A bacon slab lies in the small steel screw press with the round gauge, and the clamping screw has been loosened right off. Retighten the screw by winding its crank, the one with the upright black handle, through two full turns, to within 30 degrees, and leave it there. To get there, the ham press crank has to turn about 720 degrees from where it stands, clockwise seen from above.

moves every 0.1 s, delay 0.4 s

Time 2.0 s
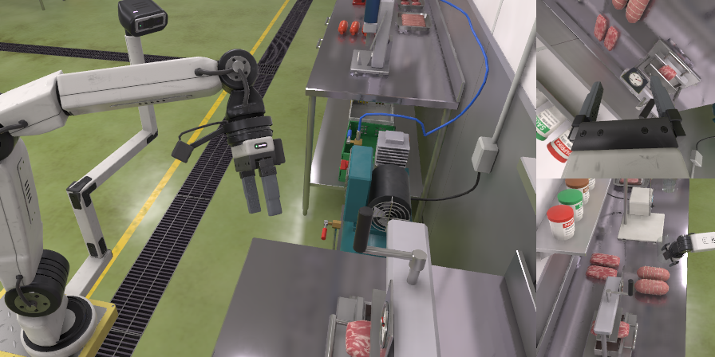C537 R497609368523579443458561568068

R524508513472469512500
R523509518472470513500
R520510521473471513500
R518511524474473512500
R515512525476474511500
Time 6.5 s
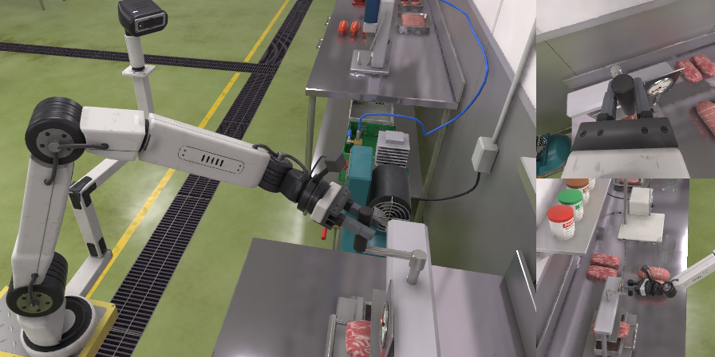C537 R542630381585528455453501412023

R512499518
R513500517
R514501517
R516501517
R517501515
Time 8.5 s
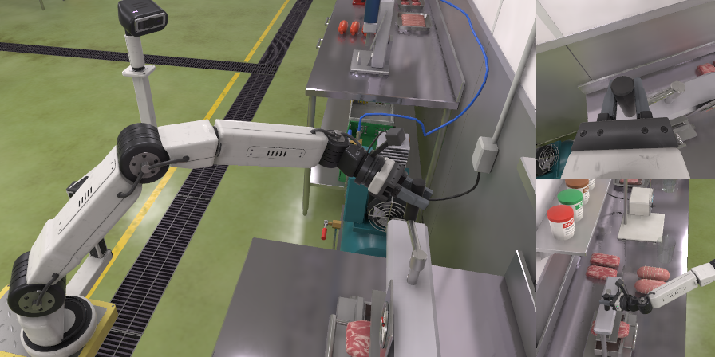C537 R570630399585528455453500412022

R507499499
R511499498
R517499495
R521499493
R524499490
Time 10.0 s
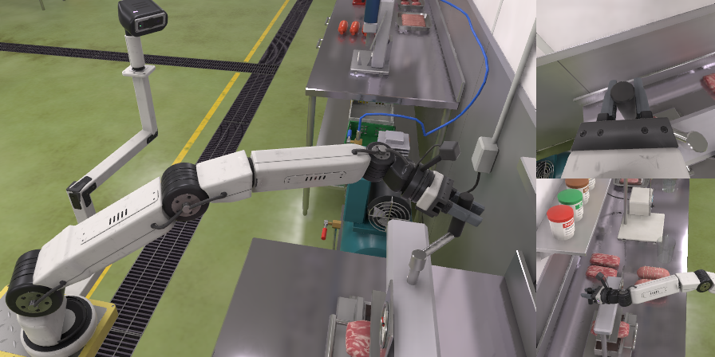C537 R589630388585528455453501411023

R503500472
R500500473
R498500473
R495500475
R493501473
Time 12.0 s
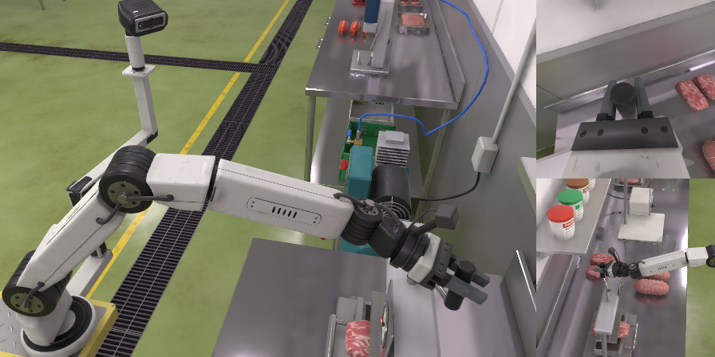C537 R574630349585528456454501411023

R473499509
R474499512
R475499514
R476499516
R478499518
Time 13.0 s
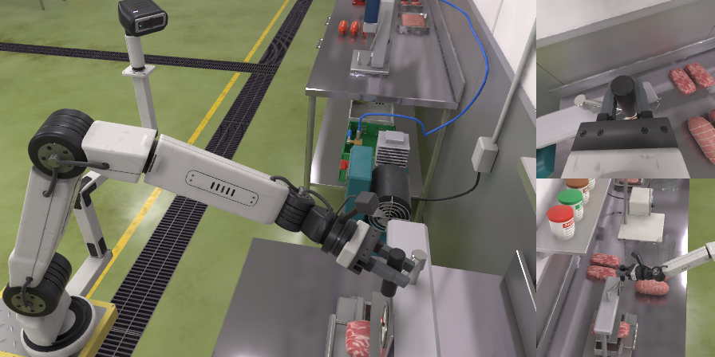C537 R549630357585528456454501411022

R491498521
R494498517
R496498513
R497498509
hold
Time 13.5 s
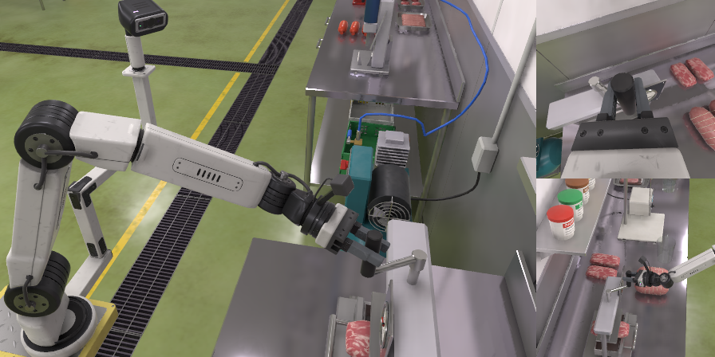C537 R542630367585528455453501412023

hold
hold
R498498506
R497498510
R498498515
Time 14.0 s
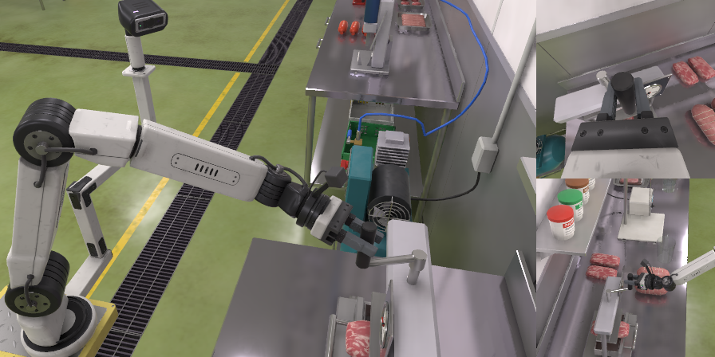C537 R541630371585528456454501411023

R499498519
R501498524
R504498526
R508498527
R511498526
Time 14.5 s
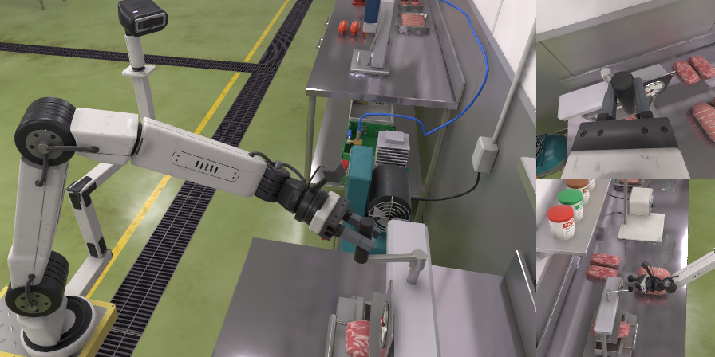C537 R541630375585528456454501411022

R513498524
R515498523
R517498521
R519498519
R520498517
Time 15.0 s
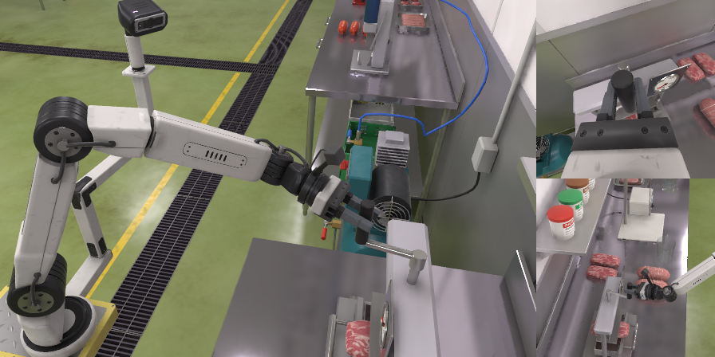C537 R543630387584528454452501412023

R521498515
R523499513
R525499511
R526500508
R527500505
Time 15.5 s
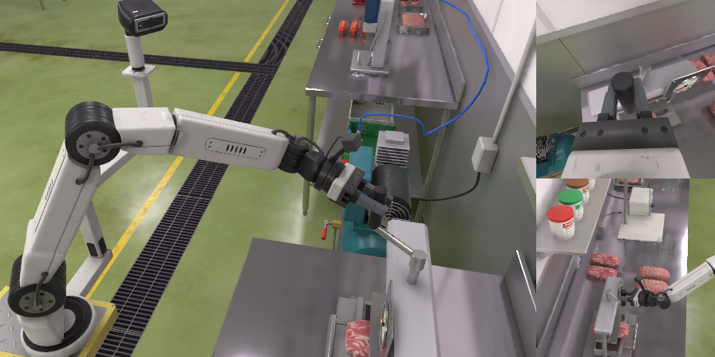C537 R551630396585528455453500412022

R527500503
R527499500
R527499496
R528499494
R528500490
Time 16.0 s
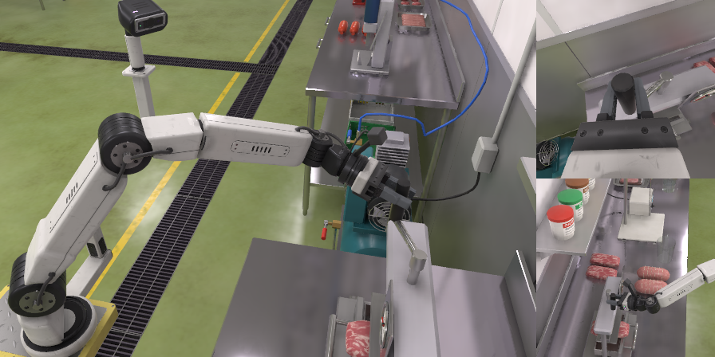C537 R563630400585528456454501411023

R528500487
R526500485
R524500483
R522500482
R520501480
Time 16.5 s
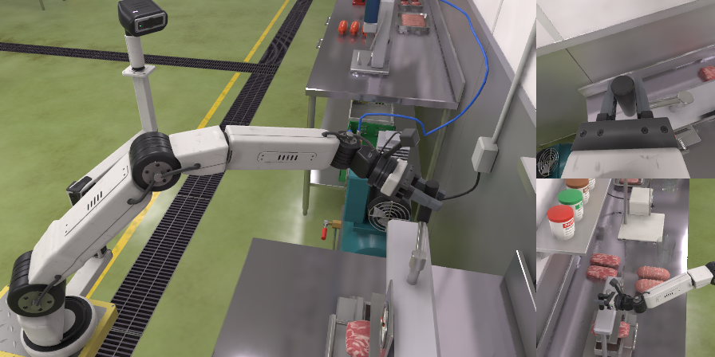C537 R576630398585528456454501411023

R519501478
R516501477
R515501475
R513501474
R510501473
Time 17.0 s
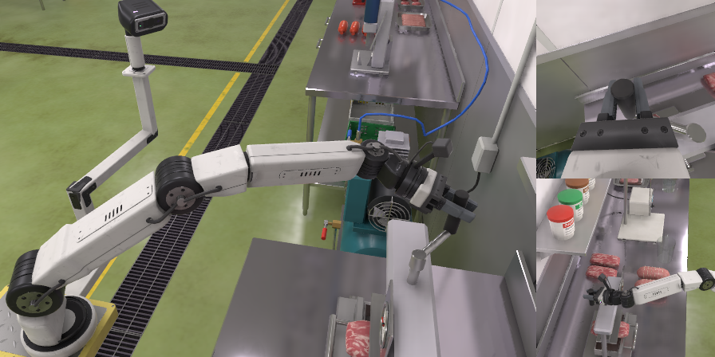C537 R587630390585528456454501411022

R507501473
R504501473
R502501473
R499500473
R496500475
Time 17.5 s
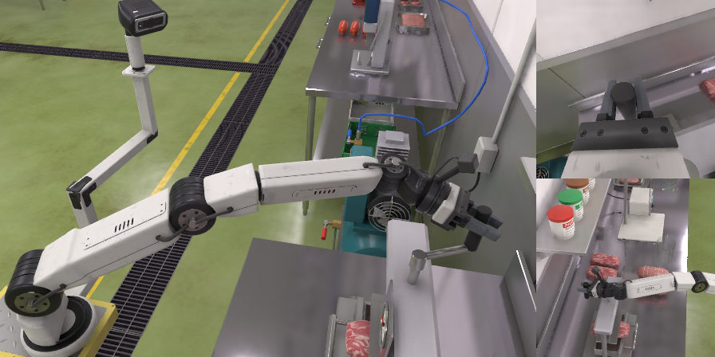C537 R593630379585528456454501411023

R493500474
R491500475
R490500477
R489500480
R490500485
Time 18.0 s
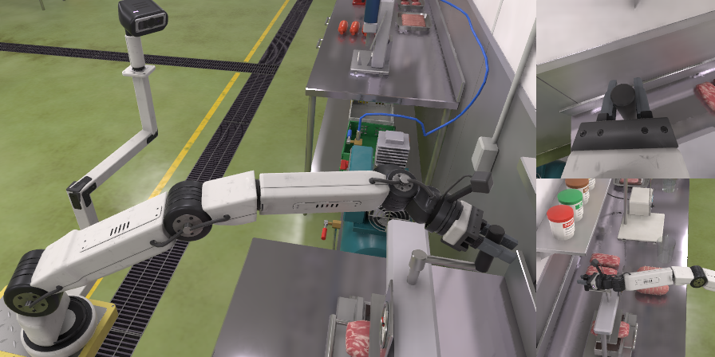C537 R593630367585528455453501412023

R492500489
R495500494
hold
hold
R497500496
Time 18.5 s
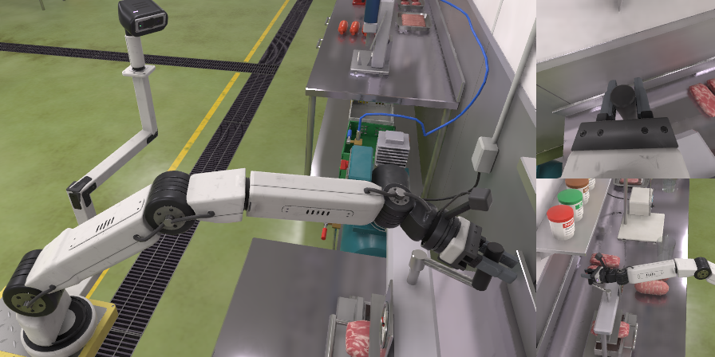C537 R589630358585528456454501411023

R494500493
R489500489
R486500487
R483500487
R480499488
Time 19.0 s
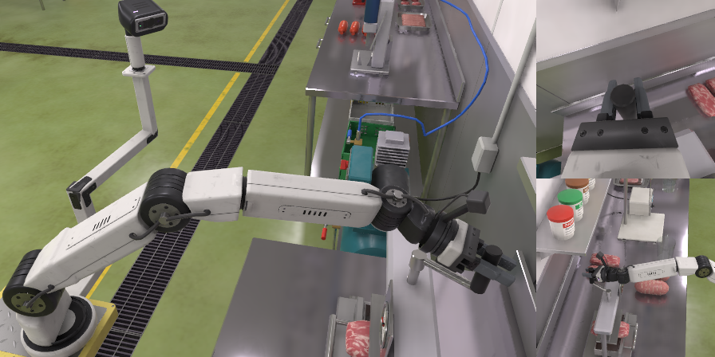C537 R588630357585528456454501411022

R478500489
R476500491
R475500493
R475500496
R475499498
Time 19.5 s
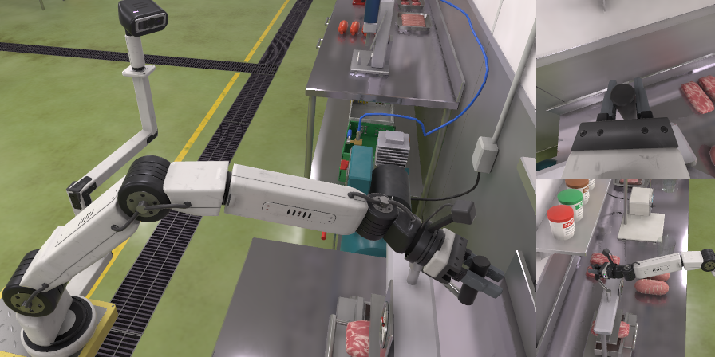C537 R580630351585528455453501412023

R475499501
R475499504
R475499506
R474498509
R474498511
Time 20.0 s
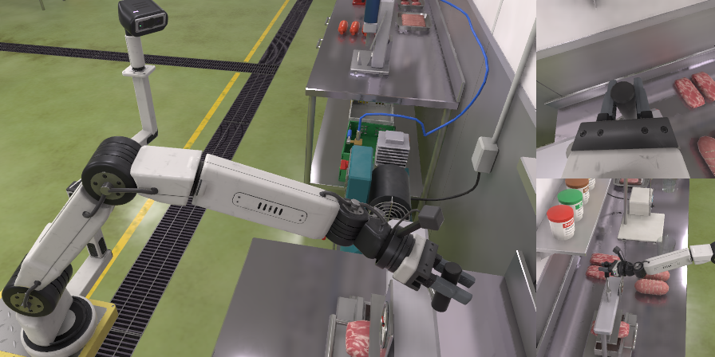C537 R568630349585528456454501411022

R475498513
R477498514
R479499516
R480499518
R481499519
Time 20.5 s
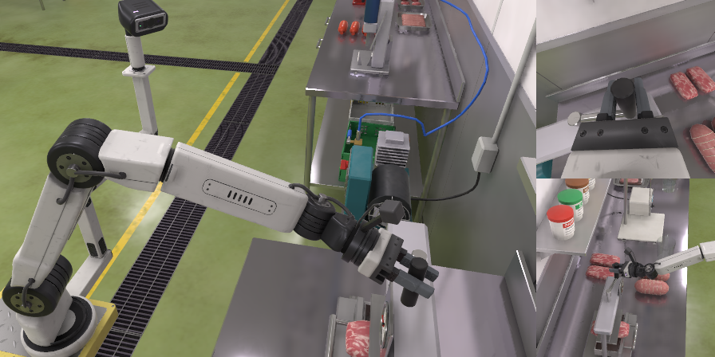C537 R556630352585528456454501411023

R484499520
R486499521
R487500524
R489500525
R492500526
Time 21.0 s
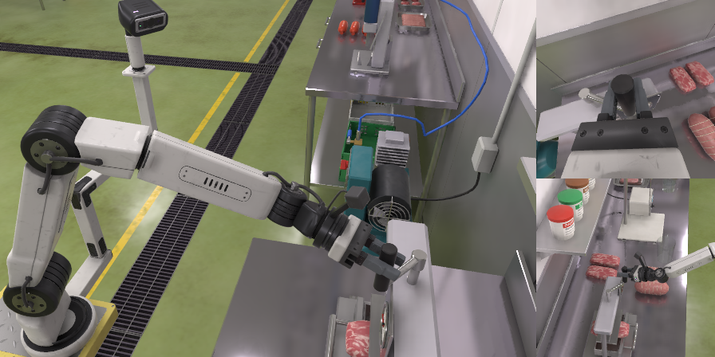C537 R546630360585528455454501411022

R496500525
R499500525
R501500524
R503500522
R503500517
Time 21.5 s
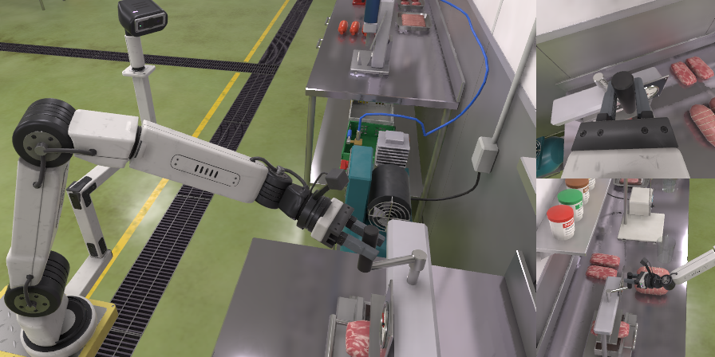C537 R541630371585528455453501412023

R503500513
R503500510
hold
R503500504
hold
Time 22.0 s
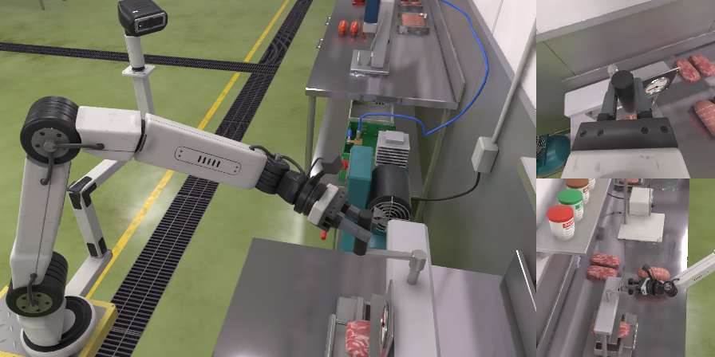C537 R540630379584528454452500412022

hold
R500500500500500500500
hold
hold
hold
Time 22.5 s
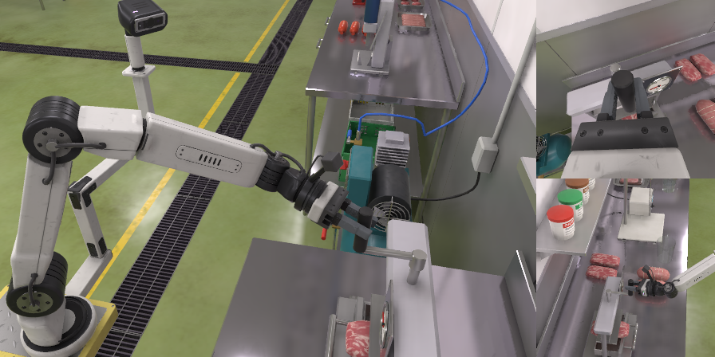C537 R541630381585528455453501412022

R500500500500500500540
R500500500500500500540
R500500500500500500540
R500500500500500500522
hold
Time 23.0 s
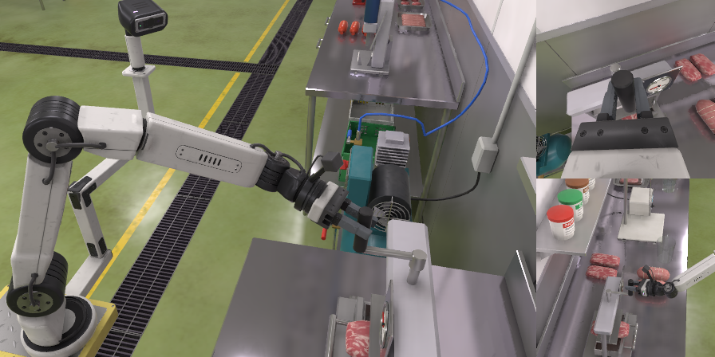C537 R541630381585528455453501412023

hold
R500500501
R499499503500499500500
R496498506500498500500
R490496508
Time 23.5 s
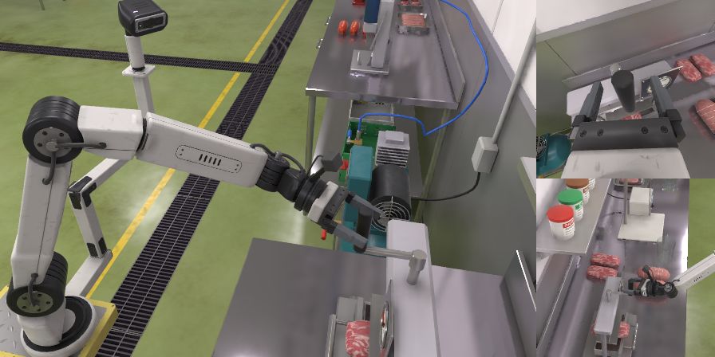C537 R541630381585528455453501412068

R485495509
R480494510
R477494511
R475492512
R475491511
